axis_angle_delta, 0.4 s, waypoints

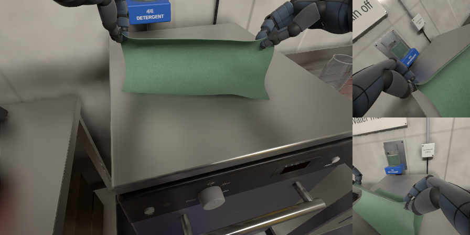R 510 -275 1212, 19 71 -68, 98 -19 7, 0, tips 19 33 106, 26 44 107, 7 44 107. L 605 -12 1214, 25 -10 -96, -90 35 -27, 0, tips 16 -36 105, 26 -41 107, 7 -41 107. Head -15 44. Camera 215 -23 1351, 69 -19 -70, -26 -97 0

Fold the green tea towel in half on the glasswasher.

right position: 3.4 -1.5 -4.6; rotation: 0.40 0.70 -0.59 7.6; thumb: 0.3 3.5 -2.0; index: 0.0 -2.3 -1.6; middle: 0.0 -1.4 -0.8
left position: 3.2 -1.1 -4.3; rotation: 0.36 -0.88 0.32 0.2; thumb: 0.5 -3.0 -1.7; index: 0.0 2.2 -1.6; middle: 0.0 1.3 -0.7
head: -0.1 -0.1
